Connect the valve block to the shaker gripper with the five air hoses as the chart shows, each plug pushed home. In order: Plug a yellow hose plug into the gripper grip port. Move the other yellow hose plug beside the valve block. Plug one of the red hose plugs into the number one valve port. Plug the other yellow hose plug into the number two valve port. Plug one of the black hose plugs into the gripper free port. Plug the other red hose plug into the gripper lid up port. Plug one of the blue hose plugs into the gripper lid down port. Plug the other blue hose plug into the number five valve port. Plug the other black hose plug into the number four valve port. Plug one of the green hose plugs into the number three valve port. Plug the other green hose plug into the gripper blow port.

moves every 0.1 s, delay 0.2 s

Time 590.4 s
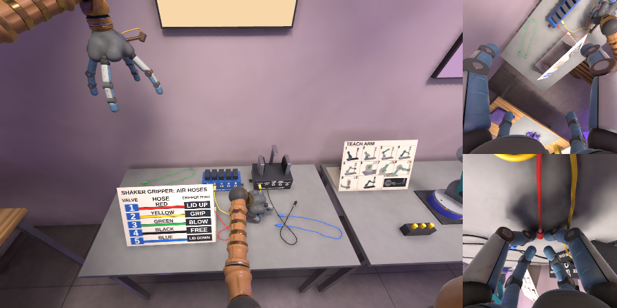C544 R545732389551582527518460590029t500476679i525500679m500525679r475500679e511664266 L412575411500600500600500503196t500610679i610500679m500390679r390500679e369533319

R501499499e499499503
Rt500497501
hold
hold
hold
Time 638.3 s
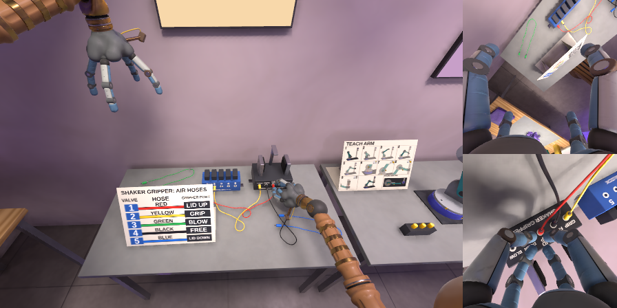C544 R568719413466552578465416541024t500478679i522501679m500521678r479500678e604669255 L411575411500600500600500503196t500610679i610500679m500390679r390500679e368533319

R502496495
R503496495
R502496495
R502495496
R502495496
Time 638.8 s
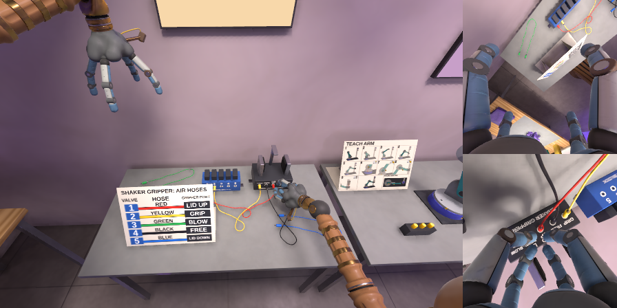C544 R569717412466552578465416541024t500478679i522501679m500521678r479500678e604669253 L411575411500600500600500503196t500610679i610500679m500390679r390500679e368533319

R502496495
R502497496
hold
hold
R502498497500497499500t500501500i499499500
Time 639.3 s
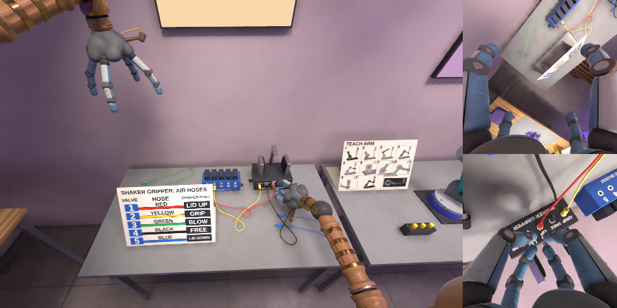C544 R570715410466552578465416541024t500478679i522501679m500521678r479500678e605669251 L411575411500600500600500503196t500610679i610500679m500390679r390500679e368533319

R503497494501494497500
R505496492502490494500
R504496491502487493500
R504497491502486492500
R504498490502486492500
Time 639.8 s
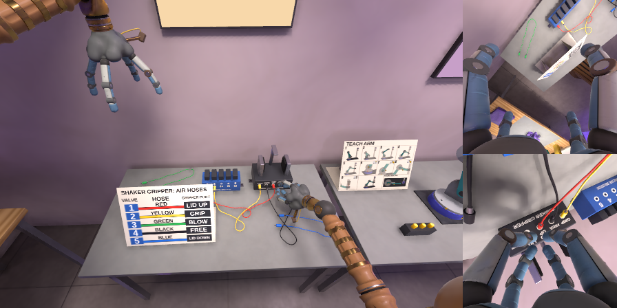C544 R571714408462553576457417536023t500479679i521500679m500521678r479500678e613666251 L411575411500600500600500503196t500610679i610500679m500390679r390500679e368533319

R503497489502486493500
R503497490502486492500
R502497491502486492500
R502498490502486493500
R502499490502486493500
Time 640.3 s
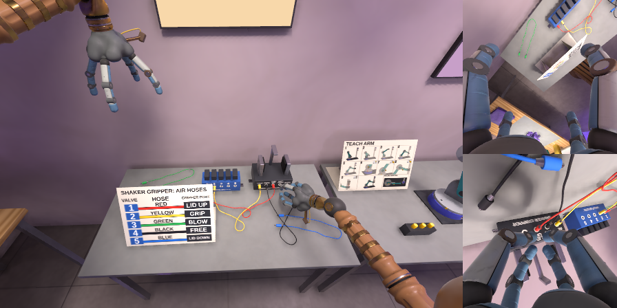C544 R572713403452557566437425519023t500479679i521500679m500521678r479500678e630654255 L411575411500600500600500503196t500610679i610500679m500390679r390500679e368533319

R502499491501485493500
R502499491500485493500
R501499491500486494500
R501500490500485494500
R501501490500485493500
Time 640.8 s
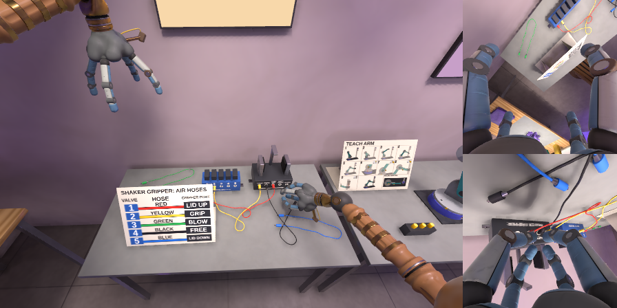C544 R573713397444563554425434498023t500479679i521500679m500521678r479500678e640644261 L411575411500600500600500503196t500610679i610500679m500390679r390500679e368533319

R502503490500486493500
R501503490500486494500
R500504490500485494500
R500505491501485493500
R499505491501486493500
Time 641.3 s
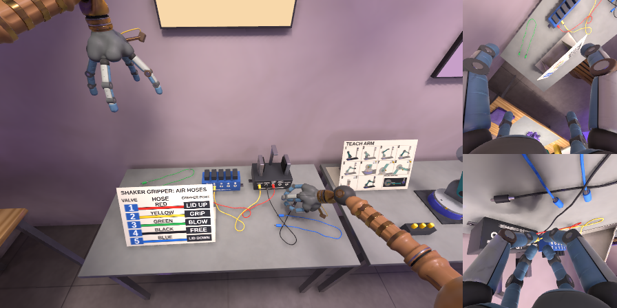C544 R574715392439570538421444476023t500479679i521500679m500521678r479500678e644638268 L411575411500600500600500503196t500610679i610500679m500390679r390500679e368533319

R498506490500486493500e502488521
R498507490500485493500
R495508490500485494500
R489513489500486495500
R484518488499487496500
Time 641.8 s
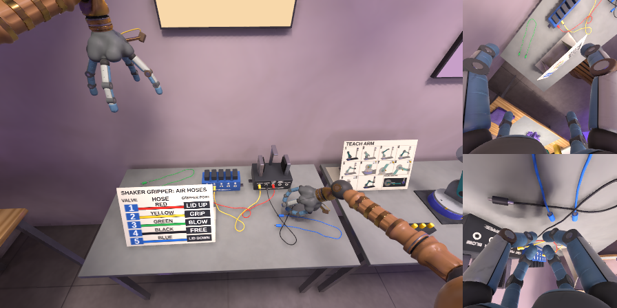C544 R573719386440578521424455453023t500479679i521500679m500521678r479500678e645633276 L411575411500600500600500503196t500610679i610500679m500390679r390500679e368533319

R485518489499490497500
R489513492500493498500
R494507496500496499500
hold
hold
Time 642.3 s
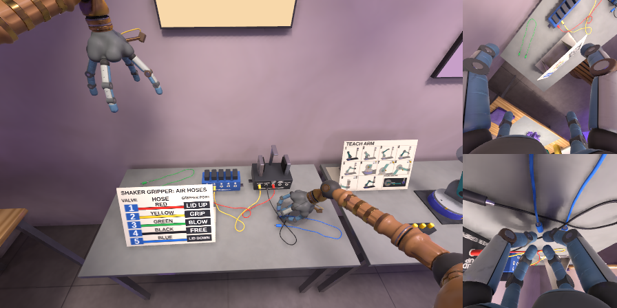C544 R567728380442581508433459438023t500479679i521500679m500521678r479500678e642634283 L411575410500600500600500503196t500610679i610500679m500390679r390500679e368533319

hold
R501501499500497500500e498497510
R502503500500493499500
R501504501500491499500
R500503501501492500500
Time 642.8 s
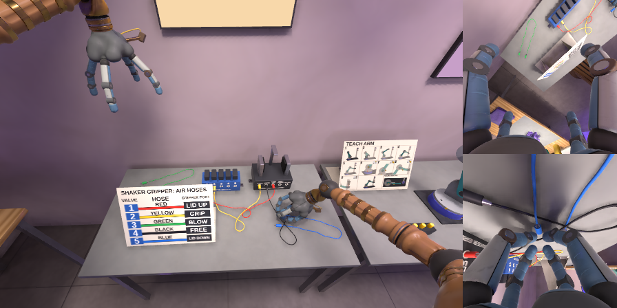C544 R566729380442582505436459435023t500479679i521500679m500521678r479500678e641633285 L411575410500600500600500503196t500610679i610500679m500390679r390500679e368533319

R500501500
R500499499500499500500
R500499499
hold
hold
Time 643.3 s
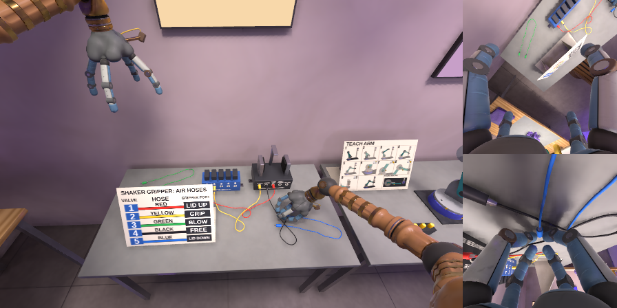C544 R567730381442582500442459429023t500479679i521500679m500521678r479500678e639633289 L411575410500600500600500503196t500610679i610500679m500390679r390500679e368533319

R499501499
R499503499
R499503499
R500502499
R500502498
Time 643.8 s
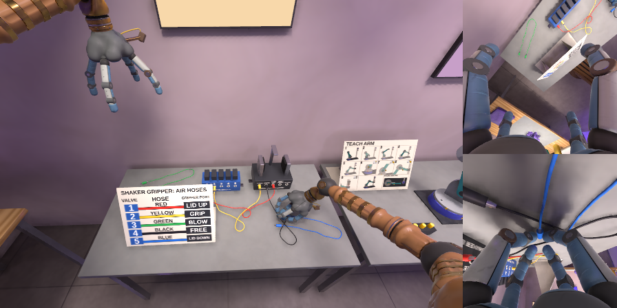C544 R567732381442582500442459429023t500479679i521500679m500521678r479500678e639633289 L411575410500600500600500503196t500610679i610500679m500390679r390500679e368533319

R499502498
R500503498
R500504499
R499505499
R499506499t500497501
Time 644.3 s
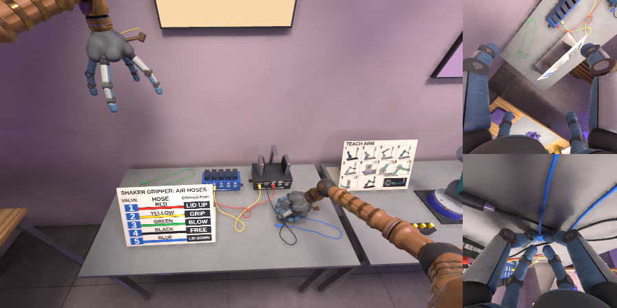C544 R567733381442582500442459429021t500481678i521501679m500521678r479500678e638634289 L411575410500600500600500503196t500610679i610500679m500390679r390500679e368533319

Ri501498500
Rt500494502i501497500
Rt500494503i502496501
Rt500493504i502495501
Rt500495503i500496500m500498499r502500499
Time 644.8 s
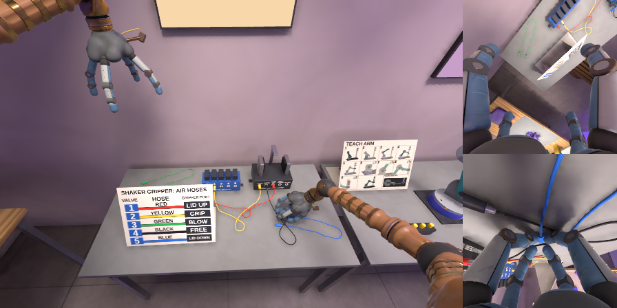C544 R567734381442582500442460429019t500482676i520503678m500521678r479500678e638634290 L411575411500600500600500503196t500610679i610500679m500390679r390500679e368533320

Rt500501500i493497497m500491496r509500496
Rt500505497i487497493m500486492r515500492
Rt500504498i489497495m500490495r510500495
Rt500502499i491496496m500497498r503500498
Rt500501500i493496497m500498500r499500501
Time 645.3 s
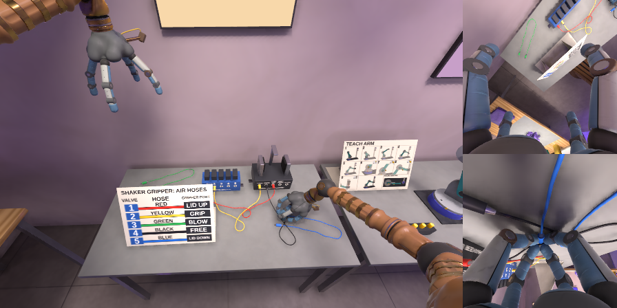C544 R567734381443582500442460429009t500484675i518504677m500513674r489500673e638634290 L411575411500600500600500503196t500610679i610500679m500390679r390500679e368533319

Rt500500501i494496497m500499500
Rm500499500r499501501
R499501498i494496498
hold
R499501498
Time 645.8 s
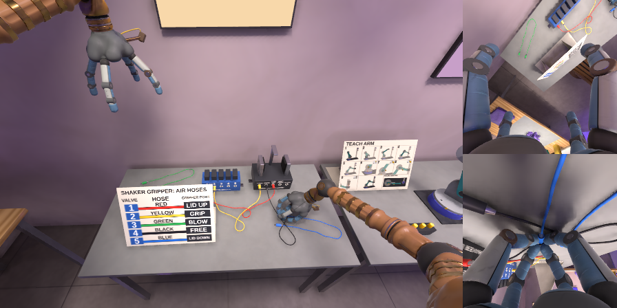C544 R567734381443582500442460429010t500484676i518504677m500514675r488500674e638634290 L411575411500600500600500503196t500610679i610500679m500390679r390500679e368533319

Rm500499500
R499500498
Rr499500501
R500501498
hold
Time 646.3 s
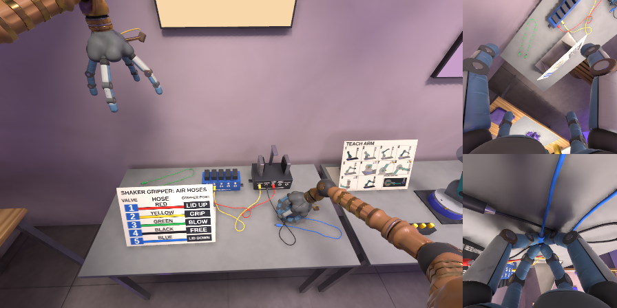C544 R567734381443582500442460429010t500484677i518504678m500514676r488500675e638634289 L411575410500600500600500503196t500610679i610500679m500390679r390500679e368533319

hold
Rr501500500
hold
hold
R500500498
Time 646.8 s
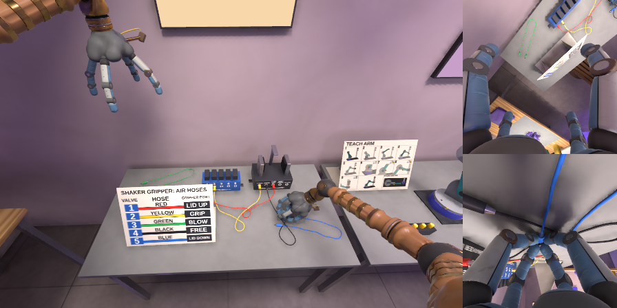C544 R567734381442582500442460429010t500484676i518504678m500513676r487500675e638634289 L411575410500600500600500503196t500610679i610500679m500390679r390500679e368533319

R500499498
hold
R500499499
R500498499
Rt500501500i495496498r499500500
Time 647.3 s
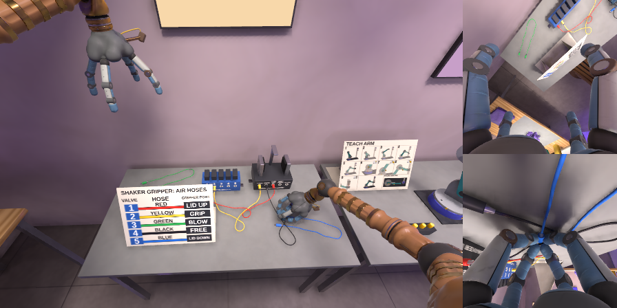C544 R567734381442582500442459429011t500483677i518504678m500513675r487500676e638634289 L411575410500600500600500503196t500610679i610500679m500390679r390500679e368533319

R501498498t500501500i497496499m500502501r497500501
R502497498t500501500
R503497499r499500501
R503497500
R503497500
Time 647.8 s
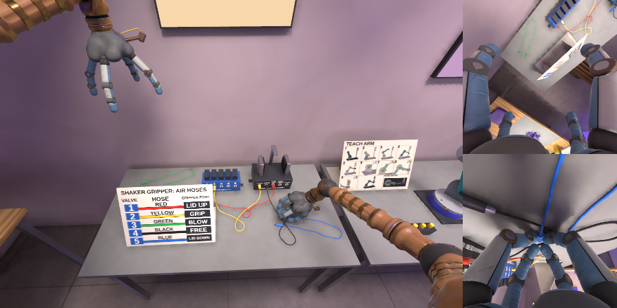C544 R568733381442582500442459429014t500481678i518503678m500515676r485500676e638634289 L411575410500600500600500503196t500610679i610500679m500390679r390500679e368533319

R502497499
R503497499
R503497500
hold
hold
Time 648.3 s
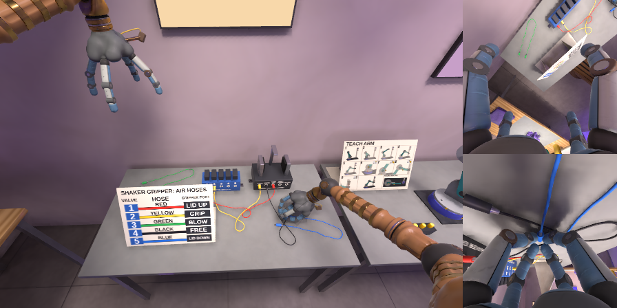C544 R570731381442582500442459429015t500481679i518502678m500515676r485500677e639633288 L411575410500600500600500503196t500610679i610500679m500390679r390500679e368533319

R500499499
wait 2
R500498501500502500500e500497505
R500497503500504500500
R500496505500507500500
R500495507501509501500
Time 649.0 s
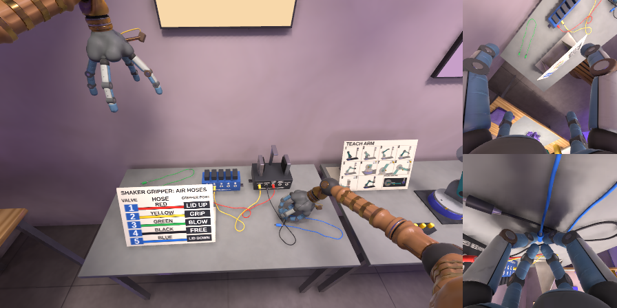C544 R570731381442582501441459430015t500481679i518502678m500515676r485500677e640633289 L411575410500600500600500503196t500610679i610500679m500390679r390500679e368533319

R501494507501509501500
R502494507500510501500
R501495507500510501500
R501496507501510501500
R502495506501510501500
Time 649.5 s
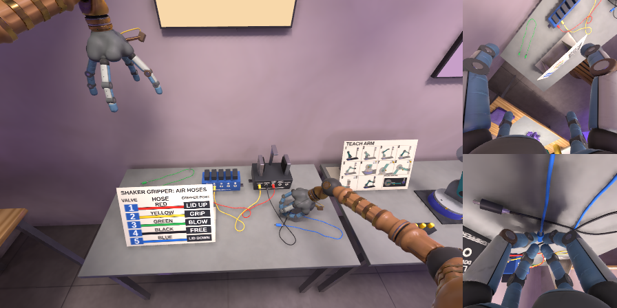C544 R570729386442581510431459440015t500481679i518502678m500515676r485500677e641633286 L411575410500600500600500503196t500610679i610500679m500390679r390500679e368533319

R503495506501510501500
R503495506500509502500e500501498
R504495507500509503500
R505495507500509504500
R505495506500509504500
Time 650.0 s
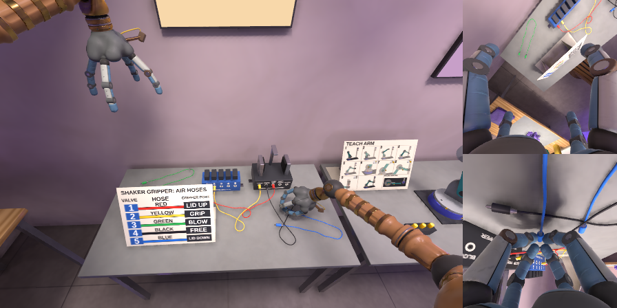C544 R572727391443580521422457454015t500481679i518502678m500515676r485500677e642634282 L411575410500600500600500503196t500610679i610500679m500390679r390500679e368533319

R506494506500509504500
R506493506500509504500
R506494506500509503500
R507495506501509503500
R507495507501509504500e499503497
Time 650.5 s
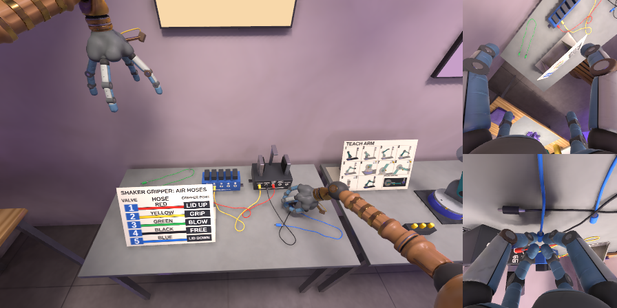C544 R575723396442575532419450469015t500481679i518502678m500515676r485500677e641637277 L411575410500600500600500503196t500610679i610500679m500390679r390500679e368533319

R506495507500509504500
R506495507500509504500
R506494507500509504500
R506493506500509503500
R505493506500509503500
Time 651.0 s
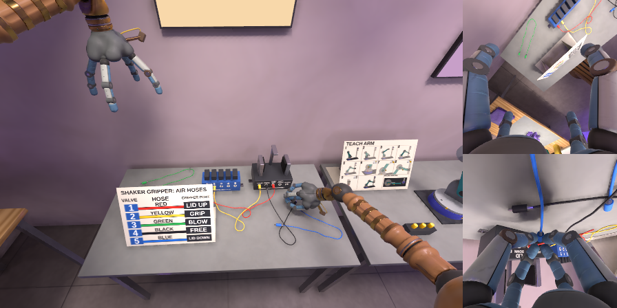C544 R579721400443571541418445482015t500481679i518502678m500515676r485500677e641639274 L411575410500600500600500503196t500610679i610500679m500390679r390500679e368533319

R505495506500509504500
R505496506500509504500
R506496506500508505500
R506495506499507506500
R506495505498507506500
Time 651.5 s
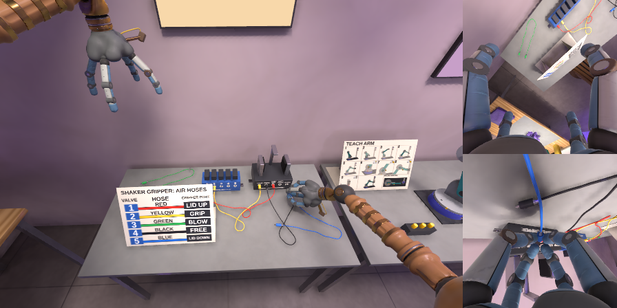C544 R582719404446568550421439497015t500481679i518502678m500515676r485500677e640641271 L411575410500600500600500503196t500610679i610500679m500390679r390500679e368533319

R506495505498507506500
R506496505499507507500
R506496505499507507500e497502502
R506495505498507506500
R506495505498507506500
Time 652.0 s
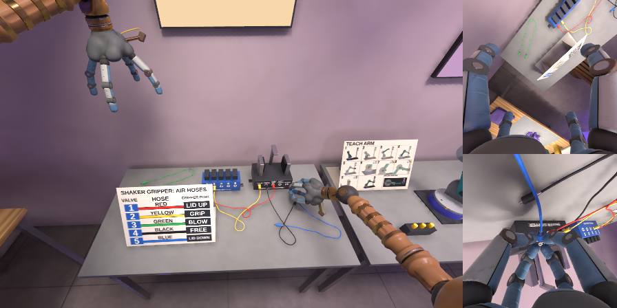C544 R586716409445562556431429510015t500481679i518502678m500515676r485500677e638644269 L411575411500600500600500503196t500610679i610500679m500390679r390500679e368533319

R505495505498507506500
R506494504498507506500
R506494504499507507500
R505495504499507507500
R505496505498507506500
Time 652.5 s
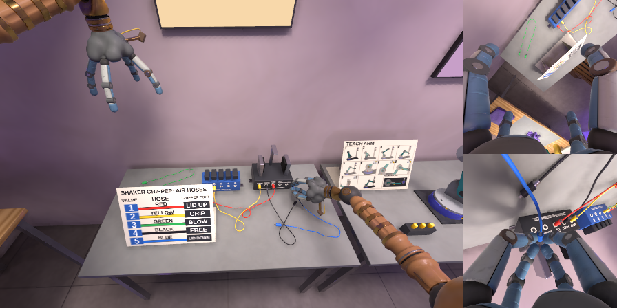C544 R590714412446558561442422522015t500481679i518502678m500515676r485500677e637645268 L411575411500600500600500503196t500610679i610500679m500390679r390500679e368533319

R505496506498508506500
R505496507499508507500
R505497507499507507500
R505497507498506507500
R504497508498505507500
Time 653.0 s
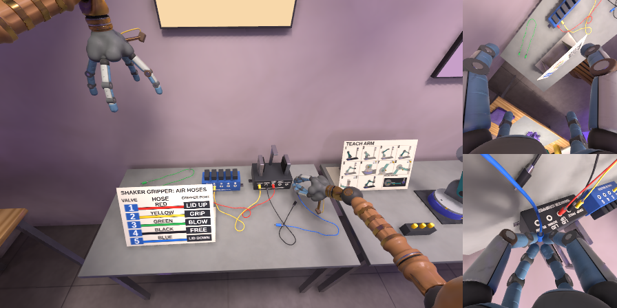C544 R592712416447553566455416531015t500481679i518502678m500515676r485500677e635647268 L411575411500600500600500503196t500610679i610500679m500390679r390500679e368533319

R503497510498505508500
R502497512498505508500
R503498514498505508500
R502499514498505508500
R502499510499504506500e495499514
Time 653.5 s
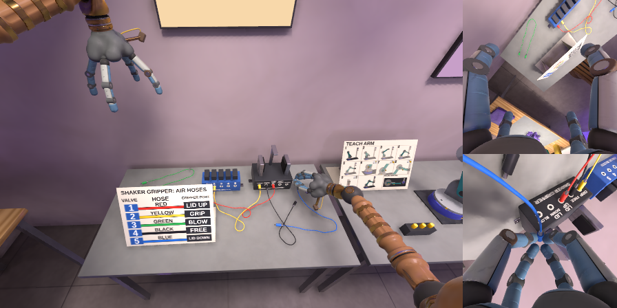C544 R595711422446548569471412539015t500481679i518502678m500515676r485500677e631649271 L411575411500600500600500503196t500610679i610500679m500390679r390500679e368533319

R501499505500503504500
R500499501500501502500
hold
R500498499
hold
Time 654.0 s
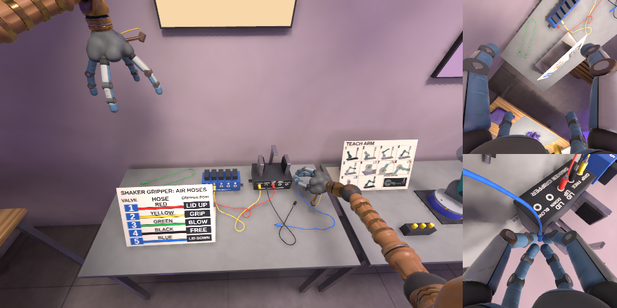C544 R596711427445544571483411542015t500481679i518502678m500515676r485500677e629649276 L411575410500600500600500503196t500610679i610500679m500390679r390500679e368533319

hold
R499500499
R498500499
R497500499
R497501500
hold
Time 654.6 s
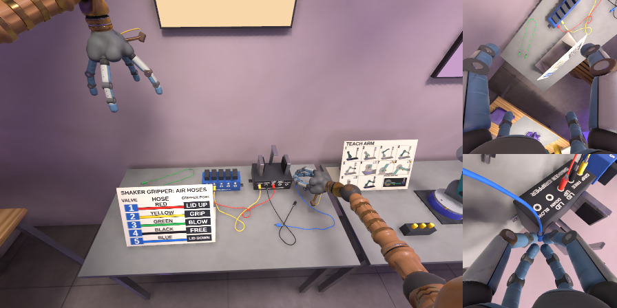C544 R596711427445544571483411542015t500481679i518502678m500515676r485500677e629650276 L411575410500600500600500503196t500610679i610500679m500390679r390500679e368533319

R498500499
R498500498
R498501498
R498501499
R497501499
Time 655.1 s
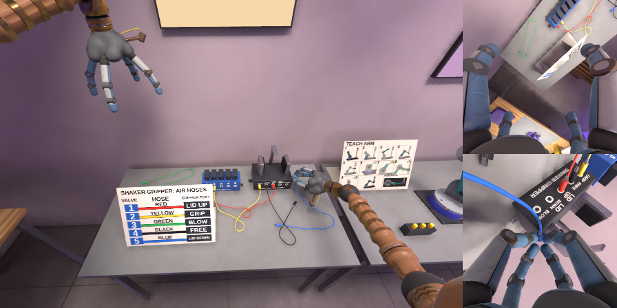C544 R594712427445544571483411542014t500481678i518502678m500515676r485500677e628650276 L411575410500600500600500503196t500610679i610500679m500390679r390500679e368533319

hold
hold
Rt500502499i497497499m500499500r501500500
Rt500503498i496497498r502500499
Rm500498499
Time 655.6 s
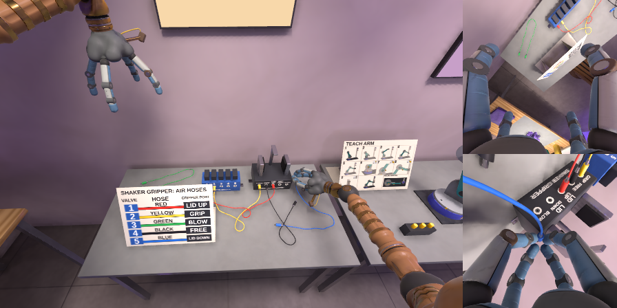C544 R594713427446544571483411542014t500482678i517503678m500515676r485500677e627650277 L411575410500600500600500503196t500610679i610500679m500390679r390500679e368533319

hold
R497500499m500499500
R496500499t500502499r499500500
R496500498i498496499m500501500
R496501498t500501500m500501500
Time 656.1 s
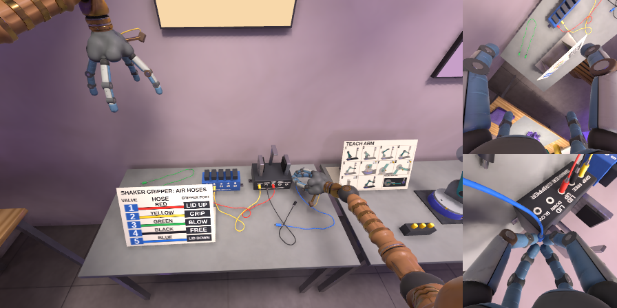C544 R594713427446544571483411542012t500482677i517504677m500514676r487500676e627651277 L411575410500600500600500503196t500610679i610500679m500390679r390500679e368533319

hold
R496501498
hold
R495501499
hold
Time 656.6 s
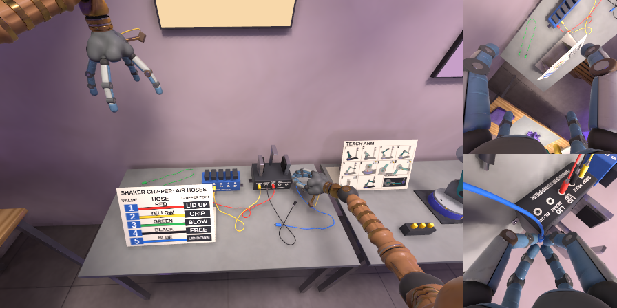C544 R594713427446544572483411542012t500483677i516505677m500514676r486500676e627651276 L411575411500600500600500503196t500610679i610500679m500390679r390500679e368533319

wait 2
R495501499
R495502499
R494502499
hold
R494501499
R493502499
hold
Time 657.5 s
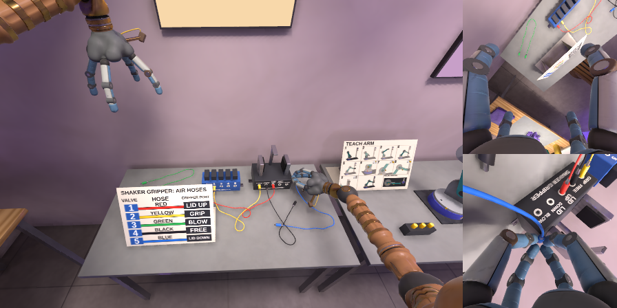C544 R593713427446544572483411542012t500483677i515506676m500515676r486500676e627651277 L411575411500600500600500503196t500610679i610500679m500390679r390500679e368533319

R493501499
hold
hold
hold
Rt500506497i493494496m500494497r505500497
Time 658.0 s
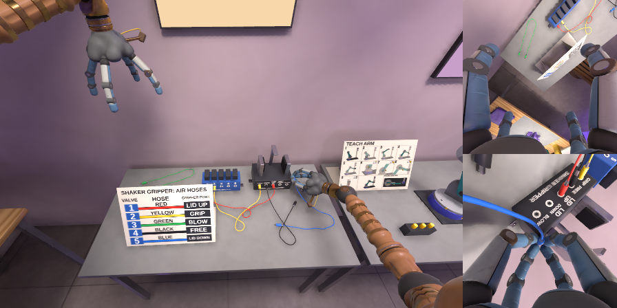C544 R593714427446544571482411542013t500482678i516506676m500515676r486500676e626651277 L411575411500600500600500503196t500610679i610500679m500390679r390500679e368533319

Rt500511494i484494491m500486492r513500492
Rt500516491i478494487m501480488r519500488
Rr516501490
Ri480493488m501483489r517501490
R497500498t500515491i481493488r517502489
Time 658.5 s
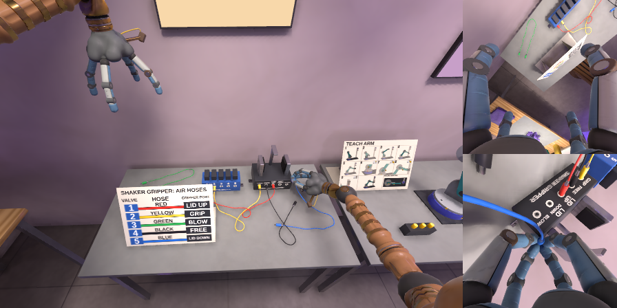C544 R592714427446544571482411542008t500483678i514507675m499511674r489499674e626651277 L411575411500600500600500503196t500610679i610500679m500390679r390500679e368533319

hold
hold
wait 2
R501496497
R504494495499500500500
R503495489500501498500
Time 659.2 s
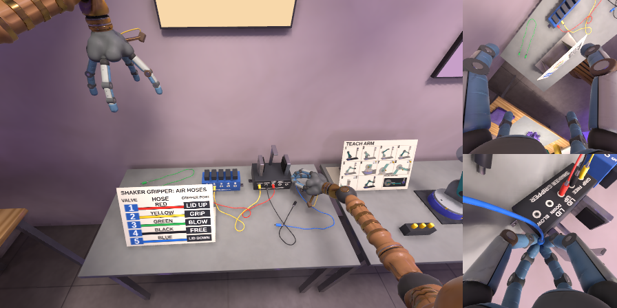C544 R592714427446544572483411542008t500483678i514507675m499511675r489498674e626651276 L411575410500600500600500503196t500610679i610500679m500390679r390500679e368533319

R498498481501501496500e507500482
R492501476502501495500
R489503477502501494500
R484507483501501494500
R480510489501501493500e502500496
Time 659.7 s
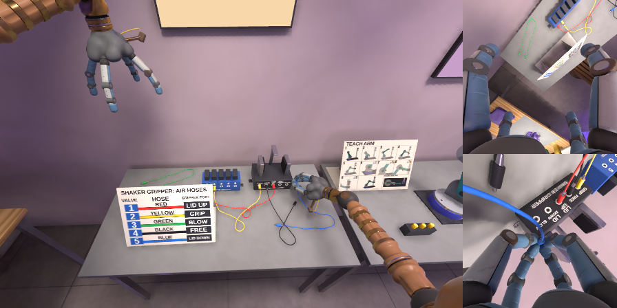C544 R591713419450546573478412541008t500483678i514507675m499510674r490498674e629652267 L411575410500600500600500503196t500610679i610500679m500390679r390500679e368533319

R476513493502501493500
R475514495502501493500
R477514498501502494500e488508504
R480512500501502495500
R484509501501501496500
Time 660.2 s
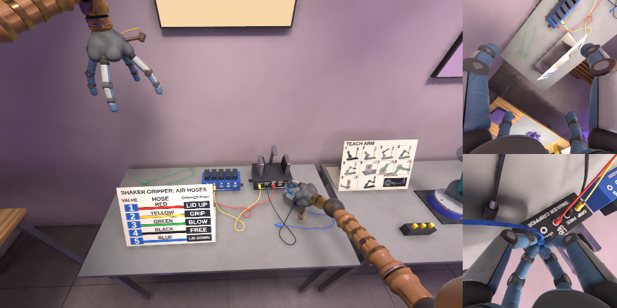C544 R580721414458550576467414539007t500483678i514507675m499510674r490498674e629654262 L411575411500600500600500503196t500610679i610500679m500390679r390500679e368533319

R488506501
R494502501500501499500
hold
hold
hold
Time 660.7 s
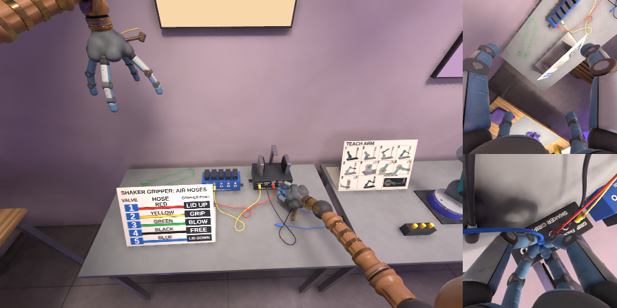C544 R574725415462552577464415539007t500483678i514507675m499510674r490498674e622659263 L411575411500600500600500503196t500610679i610500679m500390679r390500679e368533319

hold
R500500500501499499500
R500500502501498499500
R501499504501498500500
R502499504501498500500
hold
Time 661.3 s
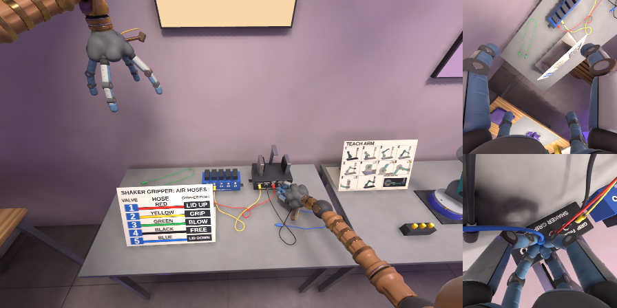C544 R574725416461551577462415537007t500483678i514507675m499510674r490498674e622658264 L411575411500600500600500503196t500610679i610500679m500390679r390500679e368533319

hold
hold
hold
R499499499
R499499500
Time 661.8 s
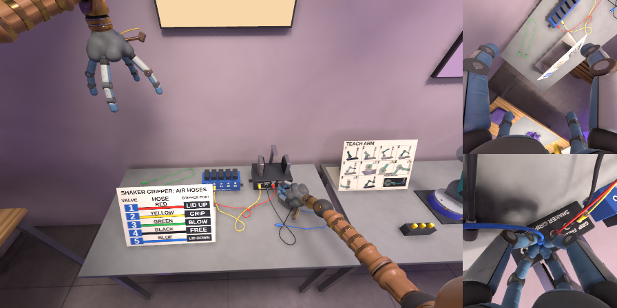C544 R574725417460551577462415536007t500483678i514507675m499510674r490498674e625656266 L411575410500600500600500503196t500610679i610500679m500390679r390500679e368533319

R499499501
hold
R500499500i481492489
R500499501
R500499501
